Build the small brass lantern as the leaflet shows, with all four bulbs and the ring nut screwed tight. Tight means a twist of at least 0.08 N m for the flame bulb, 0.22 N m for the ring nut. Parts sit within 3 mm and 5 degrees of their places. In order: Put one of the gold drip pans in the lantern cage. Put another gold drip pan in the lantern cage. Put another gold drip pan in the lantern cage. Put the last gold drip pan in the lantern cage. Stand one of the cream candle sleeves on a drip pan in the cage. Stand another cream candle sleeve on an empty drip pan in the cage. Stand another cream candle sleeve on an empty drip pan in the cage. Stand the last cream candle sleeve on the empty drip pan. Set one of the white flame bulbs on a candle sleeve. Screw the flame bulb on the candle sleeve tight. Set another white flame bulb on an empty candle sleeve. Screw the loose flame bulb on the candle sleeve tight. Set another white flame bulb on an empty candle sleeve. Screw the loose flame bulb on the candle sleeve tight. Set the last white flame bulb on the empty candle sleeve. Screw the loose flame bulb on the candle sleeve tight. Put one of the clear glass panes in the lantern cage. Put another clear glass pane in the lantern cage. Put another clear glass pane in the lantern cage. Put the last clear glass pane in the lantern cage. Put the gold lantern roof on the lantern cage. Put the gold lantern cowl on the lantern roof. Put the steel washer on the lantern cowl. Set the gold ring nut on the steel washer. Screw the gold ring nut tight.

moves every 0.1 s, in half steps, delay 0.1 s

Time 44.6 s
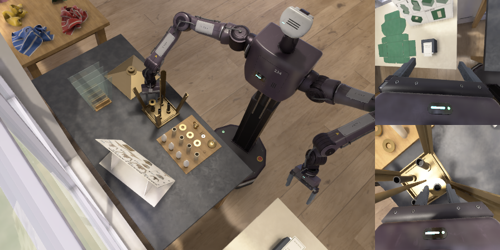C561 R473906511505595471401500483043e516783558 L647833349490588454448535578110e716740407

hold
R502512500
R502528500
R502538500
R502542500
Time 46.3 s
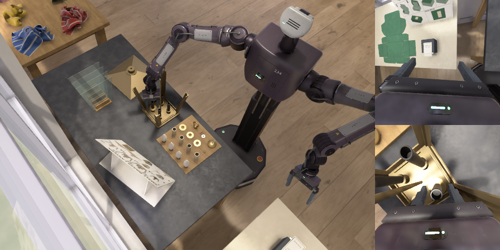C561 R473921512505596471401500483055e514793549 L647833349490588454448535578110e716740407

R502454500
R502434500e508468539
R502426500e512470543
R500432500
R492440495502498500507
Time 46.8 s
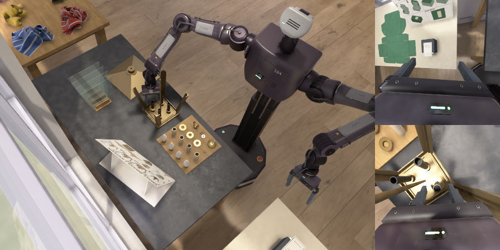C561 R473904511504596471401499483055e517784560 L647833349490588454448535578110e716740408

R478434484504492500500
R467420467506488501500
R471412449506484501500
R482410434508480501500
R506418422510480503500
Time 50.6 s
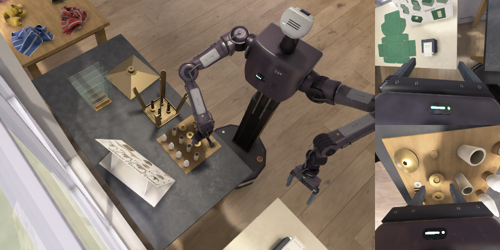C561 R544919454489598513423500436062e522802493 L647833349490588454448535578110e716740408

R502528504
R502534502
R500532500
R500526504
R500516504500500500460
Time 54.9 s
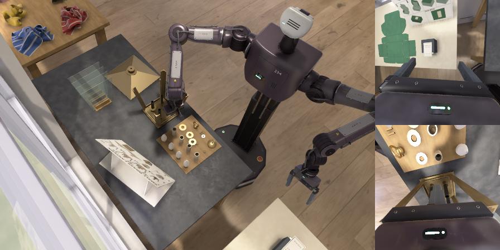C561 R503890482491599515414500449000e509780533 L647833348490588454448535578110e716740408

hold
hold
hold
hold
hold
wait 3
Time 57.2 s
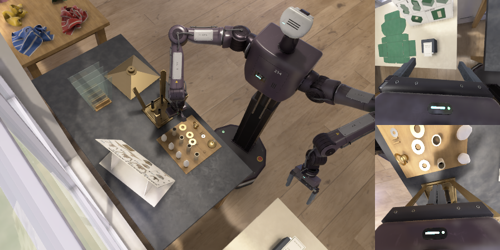C561 R511895476495600507415500447015e509783531 L647833349490588454448535578110e716740408

R580536442481492488540e501522466
R578542441481490486500e503528466
R572546445481490486500
R559550454483490488500
R541554468487490493500
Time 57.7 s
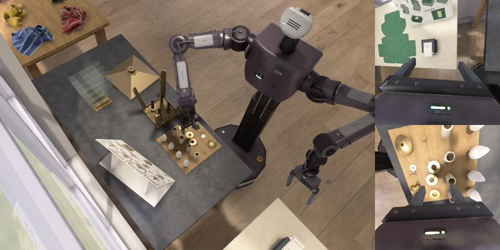C561 R532907460507599491420500440062e511792522 L647833348490588454448535578110e716740408

R524550482492492495500
R511542493496496498500
R502530500
R500518502
hold
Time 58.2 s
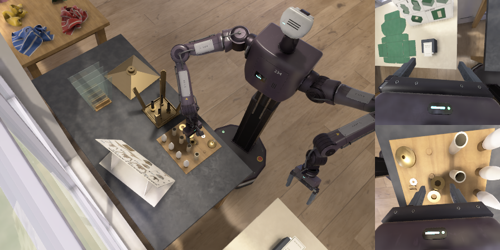C561 R536918456511599487423500436062e513798518 L647833349490588454448535578110e716740408

hold
hold
R500514502
R500530502
R502536502
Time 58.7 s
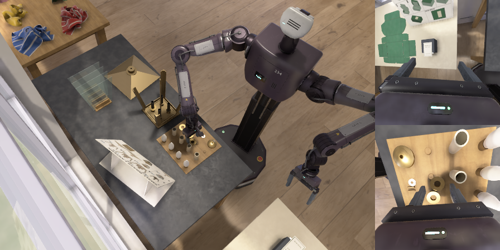C561 R536921456511599487423500436062e514800516 L647833349490588454448535578110e716740408

R502536502
R502526502
R500516504500498500460
R500508502498498500460
R500504502498500500460
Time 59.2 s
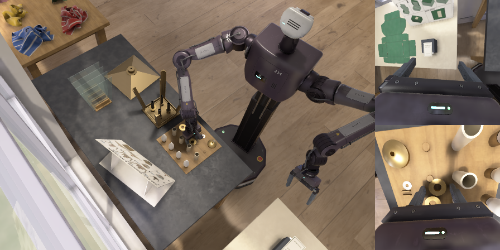C561 R537929456511599487424500435062e515804514 L647833349490588454448535578110e716740408

R500500502
hold
R502498502500500500460
R502498502500500500490
R500498502500500500490
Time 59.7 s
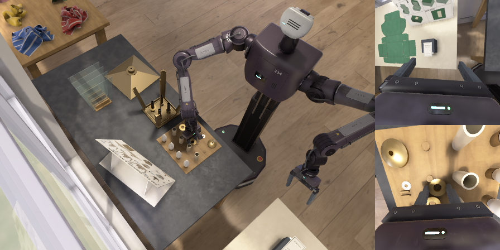C561 R536929456511598486423500436044e515804514 L647833349490588454448535578110e716740408

R500498502500500500490
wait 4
R502480502
R500456504500502500500
R491430513500512500500
R485414525500524500500
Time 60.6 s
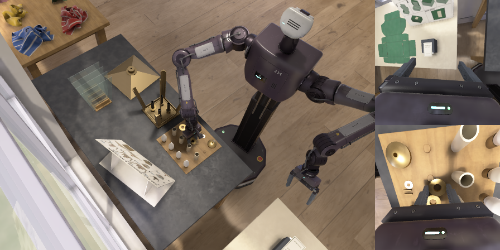C561 R536922456511598486422500437044e513799519 L647833348490588454448535578110e716740408

R479408534500536500500
R472410541500546498500
R468420543500550498500e497458572
R468430543500550500500e502460564
R468440541500550500500e508472561
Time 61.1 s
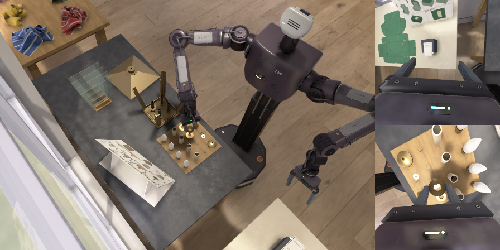C561 R529898466505598483404500472044e511786540 L647833349490588454448535578110e716740408

R468448539502550500500
R466454537502550500500
R466460535500550500500
R468466535500550500500
R469470533500550500500
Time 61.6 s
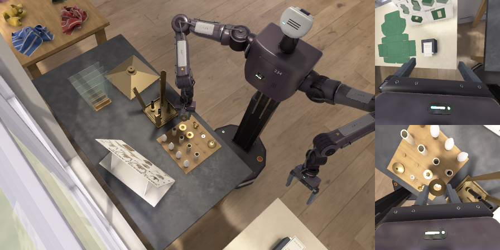C561 R520885476496598483402500521044e514782555 L647833349490588454448535578110e716740407

R469476531500548500500
R467480529500548500500
R467482529500550500500
R467486527500550500500
R469490527502550500500
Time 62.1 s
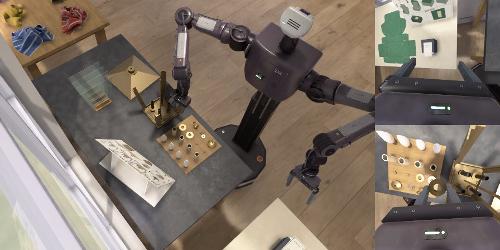C561 R510879484489598486423501564044e518780562 L647833349490588454448535578110e716740407

R469494525500550500500
R470498523500550500500
R470500523500548500500
R470504521500548500500
R470506519500550500500
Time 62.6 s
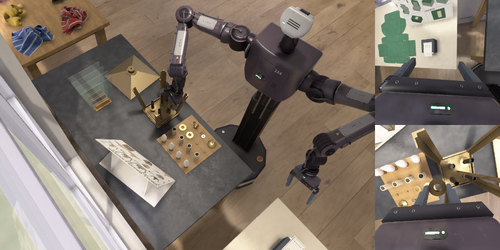C561 R501879490484599493462501592044e518780563 L647833349490588454448535578110e716740407

R472510517502550502500
R472512517502550502500
R472516515500550500500e488500479
R473520513500550500500e486500475
R473524511500548500500
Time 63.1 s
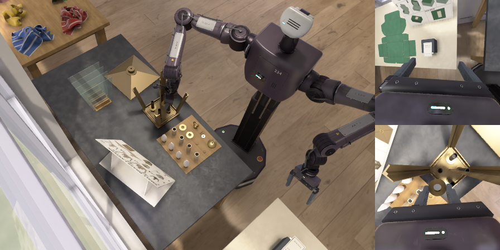C561 R492883495483598502510500600044e516781558 L647833349490588454448535578110e716740408

R475528514500548500500
R477532510500546502500
R479536506500542502500
R485540507500532500500
R489540505500522500500
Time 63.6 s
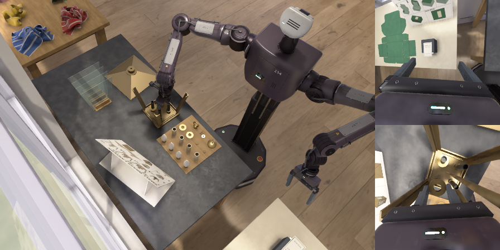C561 R485892497485598509551500586044e513785551 L647833349490588454448535578110e716740408

R496532502500512500500
R502520502
R502508502
hold
hold
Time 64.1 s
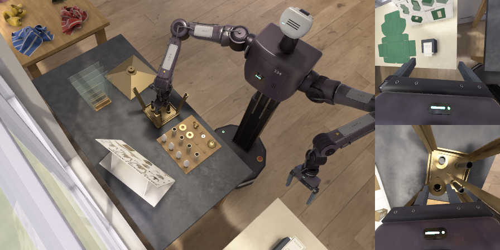C561 R484899497486598510558500582044e513787548 L647833349490588454448535578110e716740408

hold
R502498500
hold
R504498500
R504498500
hold
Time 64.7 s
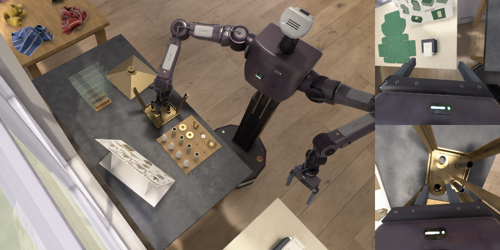C561 R485899497486598510557500582044e513787548 L647833349490588454448535578110e716740408

hold
R502498500
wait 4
R502500502
R504504500
R504506500
R502508500
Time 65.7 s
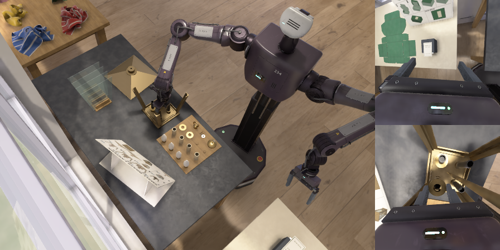C561 R485900497486598510557500582044e512787547 L647833349490588454448535578110e716740408

R502508500
R502508502
R502508502
R502508502
R502508502
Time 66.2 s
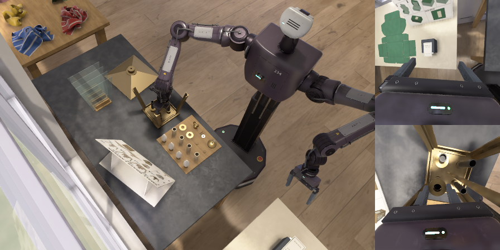C561 R485903497486598510557500582044e512788546 L647833349490588454448535578110e716740408

R502510502
R502510500
R502508500
R502506502
hold
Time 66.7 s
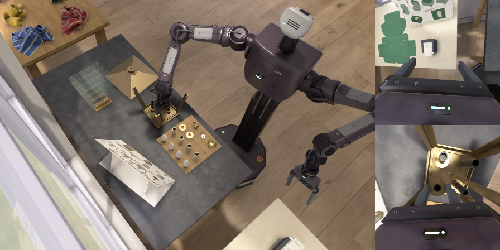C561 R485906497486598510557500582044e512790545 L647833349490588454448535578110e716740408

hold
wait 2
R502514500
R502530500
R502538502e498512478
R502542502
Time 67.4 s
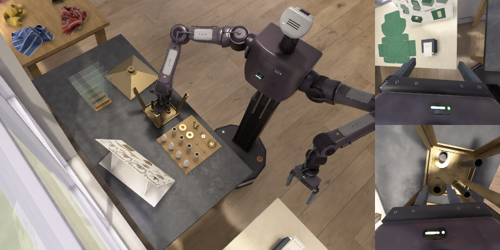C561 R485910497486598510558500582044e512792542 L647833349490588454448535578110e716740408

R500542500
R502538500
R502526500
R502514500498500502514
R502506502498500500510
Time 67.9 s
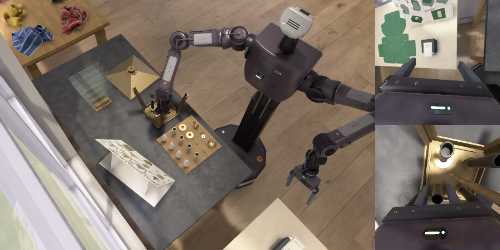C561 R485920497486598510557500582044e512797538 L647833349490588454448535578110e716740408

R502502502500500500500
hold
hold
hold
hold
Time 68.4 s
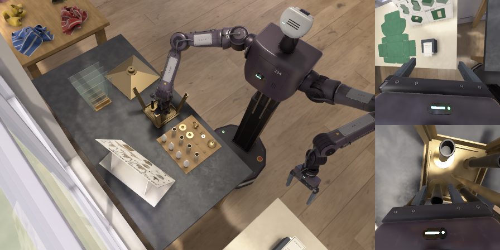C561 R485921497486598510557500582054e512797537 L647833349490588454448535578110e716740408

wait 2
R502480502
R502458502
R502438502
R502428502
R504432500
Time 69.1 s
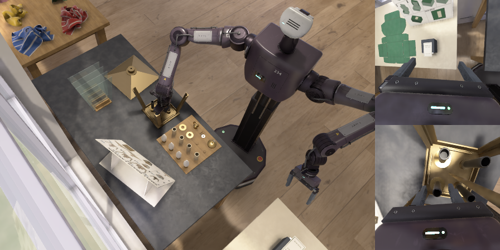C561 R485909497486598510557500582054e512791544 L647833349490588454448535578110e716740408

R513440495498496498507
R538448480497490494500
R564454462493484487500e499482508
R585470450491478485500e497492492
R596490443492478483500e494502477
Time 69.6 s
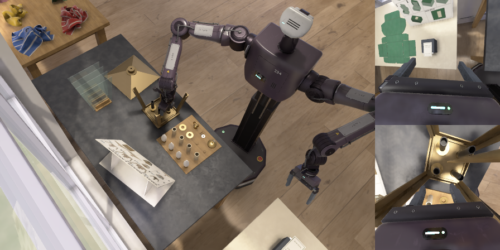C561 R498896489492600503547501588061e512786548 L647833349490588454448535578110e716740408

R599510439492480481500
R597524439492482481500
R592538443492482481500
R588548446494484483500
R575554457495486485500
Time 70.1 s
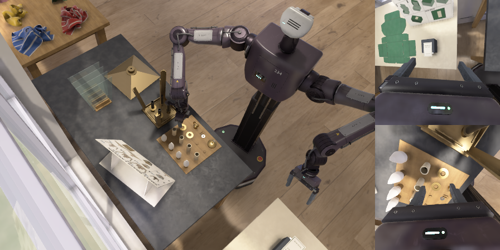C561 R524904472510599497531500595061e511793536 L647833349490588454448535578110e716740407

R558556468495488487500e503532446
R536554481497492492500
R517548492
R506536501
R500520502498500500500
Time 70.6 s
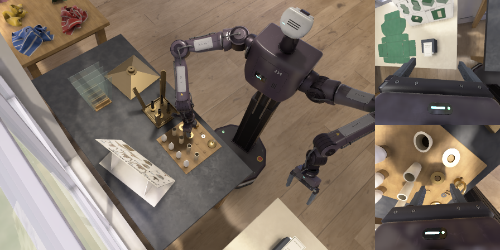C561 R533918467516599496525500597061e513800526 L647833349490588454448535578110e716740408

R500508502
hold
hold
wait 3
R498500504
hold
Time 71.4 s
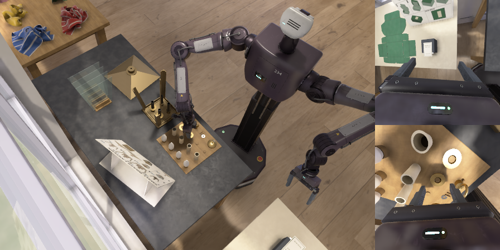C561 R533919467517599495525500597061e513801526 L647833349490588454448535578110e716740408

hold
hold
R500512504
R500528504
R502536504
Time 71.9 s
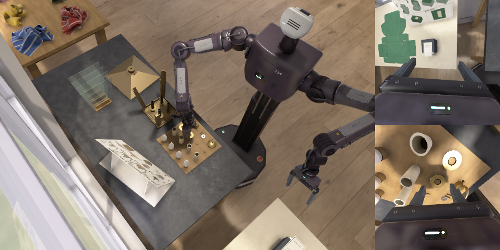C561 R533922468517598495525500597061e514803525 L647833349490588454448535578110e716740408

R500536502
R500526504
R502514502500500500460
R502508502500500500460
R502504502500500500460
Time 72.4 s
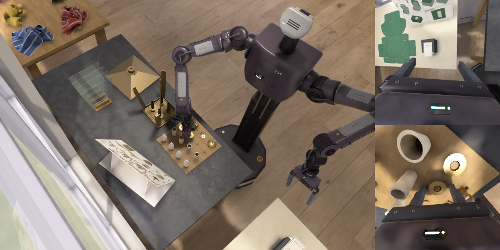C561 R533929468517598496525500597061e515806523 L647833349490588454448535578110e716740408

hold
hold
R500498502500500500460
R500498502500500500490
R500498502500500500490
R500500502500500500490
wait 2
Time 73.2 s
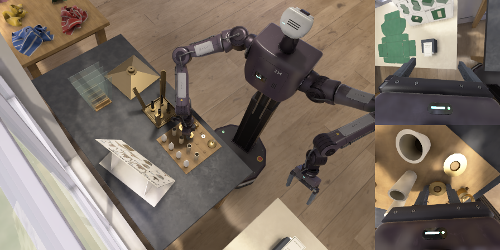C561 R532929468517598496525500597044e515807523 L647833349490588454448535578110e716740408

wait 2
R502480502
R500458504
R493434509498506500500
R486416515498512500500
R480404522500520500500e487448553
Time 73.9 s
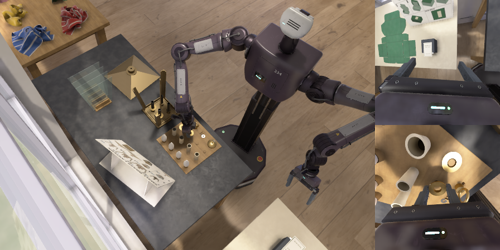C561 R531918469516598495528501596044e513799531 L647833348490588454448535578110e716740408

R477398528500524498500e490442555
R473398533500526498500e499450566
R472400537502526498500e507458571
R471402545502526498500e513458570
R469406551500526500500
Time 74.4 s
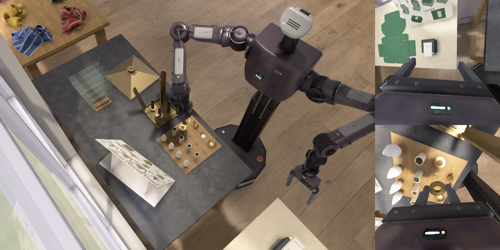C561 R524890477515598491549500587044e513785551 L647833349490588454448535578110e716740408

R468412563500526500500
R469422573500526498500
R470438583500526498500
R469454593500524500500
R466480601500522500500
